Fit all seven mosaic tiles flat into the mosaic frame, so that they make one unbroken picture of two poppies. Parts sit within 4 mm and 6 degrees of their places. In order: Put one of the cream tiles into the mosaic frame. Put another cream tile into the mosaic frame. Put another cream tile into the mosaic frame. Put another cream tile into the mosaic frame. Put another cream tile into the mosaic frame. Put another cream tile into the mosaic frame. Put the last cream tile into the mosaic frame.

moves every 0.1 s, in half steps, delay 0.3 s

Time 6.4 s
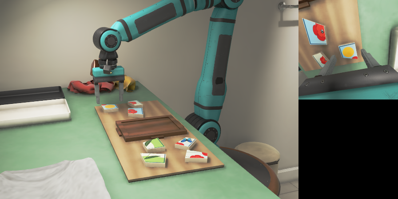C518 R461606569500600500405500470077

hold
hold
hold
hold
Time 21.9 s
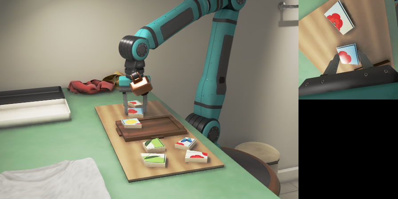C518 R486610556500600500600500506054

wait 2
R503496499500502500500
R501492498500508500500
R501488498500514500500
R501484498500520500500
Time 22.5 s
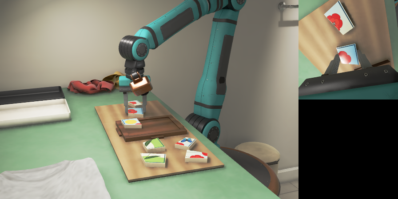C518 R486610557500600500600500506053

R502480497500528500500
R504476493499536502500
R504472489499542502500
R503470486500546500500
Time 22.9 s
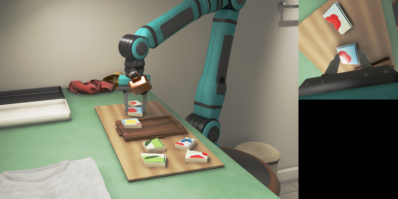C518 R486608556500600500600500498053

R504472481500548500500
R503474479500548500500
R504476477500548500500
R503478474500548500500
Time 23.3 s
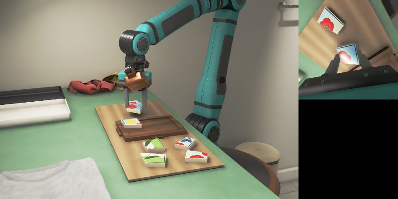C518 R486604554500600500596500473053

R501480473500548500500
R501482473500548500500
R502484471500548500500
R503486470500548500500
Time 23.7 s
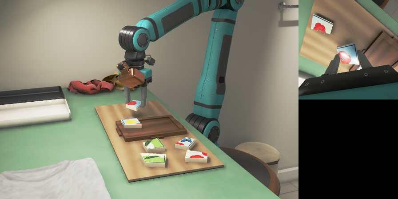C518 R486600550500600500584500446053

R503486470500548500500
R503488470500548500500
R503490470500548500500
R503492470500548500500
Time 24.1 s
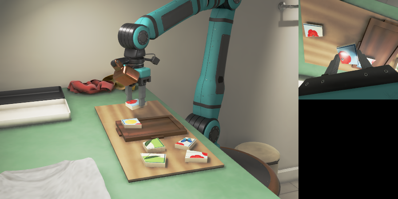C518 R486598545500600500566500425053

R503492470500548500500
R504492468499548502500
R504492468499548502500
R501494469500548500500
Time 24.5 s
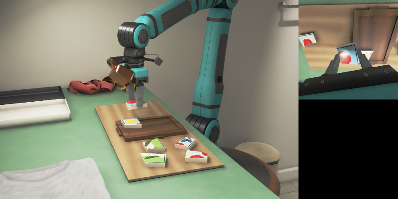C518 R486597540500600501541500409053

R501496469500546500500
R500498468500546500500
R502498467500548500500
R504498468500548500500
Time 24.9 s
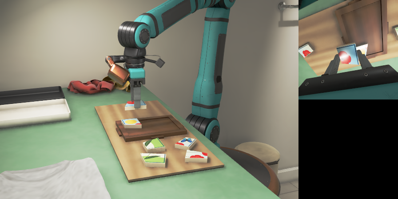C518 R487596534500600500514500401053

R504498468500548500500
R504498468500548500500
R503498470497548501500
R502500471497548501500
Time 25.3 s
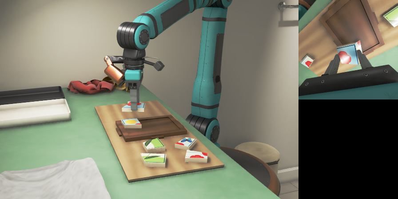C518 R487596529500600501485501401053

R502500471500548500500
R501502470500548500500
R503502470500548500500
R503504470500548500500
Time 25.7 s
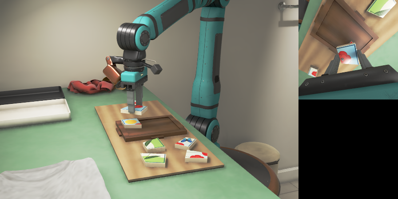C518 R487596523500600500458500409053

R505506471500548500500
R505508471500548500500
R505508471500548500500
R504508472500548500500
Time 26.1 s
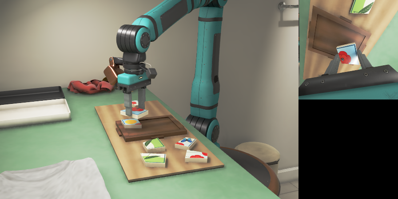C518 R487597518500600500434500425053

R503512474500546500500
R503516479500542500500
R503514486498536499500
R503512490498530499500
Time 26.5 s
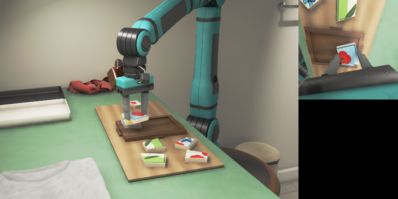C518 R488599513500600501415501447053

R503510495500522500500
R503508499500514500500
R502504501499508502500
hold
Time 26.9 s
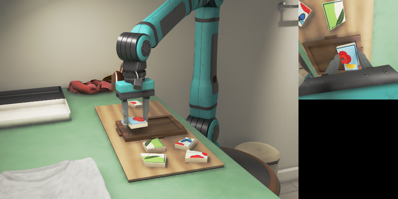C518 R488602510501600500406501466053

hold
hold
hold
hold
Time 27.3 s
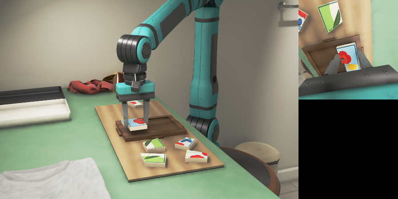C518 R488603510500600500404500471053

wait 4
R501500503
R501504503
R501506503
R501508503
R501510503
R501510503
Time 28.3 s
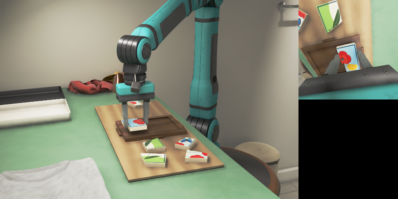C518 R488604510500600500404500471053

R499510502
R500510500
R500510500
hold
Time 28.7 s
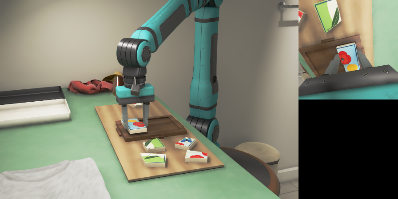C518 R487606510500600500404500471053

R499502502
R501500503
hold
hold
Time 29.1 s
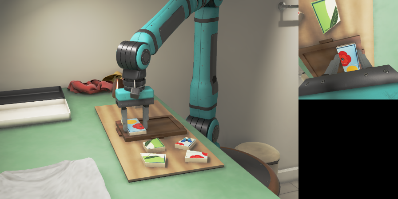C518 R487608510500600500404500471053

hold
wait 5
R502498501500500500519
hold
hold
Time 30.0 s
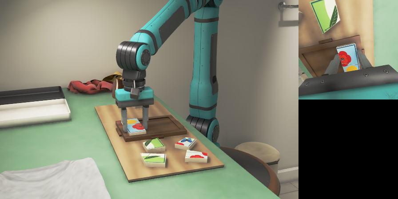C518 R487608510500600500404500471053

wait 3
R502490501
R503482499
R505470496
R509460489500500500503
